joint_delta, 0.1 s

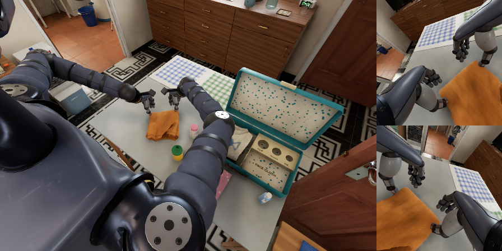R joints 70 -7 -95 48 89 -45 -5, 556 167 64, -21 -1 -98, 51 85 -12, 41, tips 15 19 124, 21 75 125, 4 75 125, -13 75 122, -28 77 109. L joints 68 61 -103 119 29 -65 111, 466 256 65, -2 -20 -98, -87 -48 12, 42, tips 15 -18 124, 21 -75 125, 4 -76 125, -12 -76 122, -27 -78 109. Torso joints 741. Base. Camera 87 -258 765, 47 33 -82, 57 -82 -1

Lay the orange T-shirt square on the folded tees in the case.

R497500499500498503500501t500500500i500500500m500500500r500500500l500500500 L495497499495495504502499t500500500i500500500m500500500r500500500l500500500 B500500500
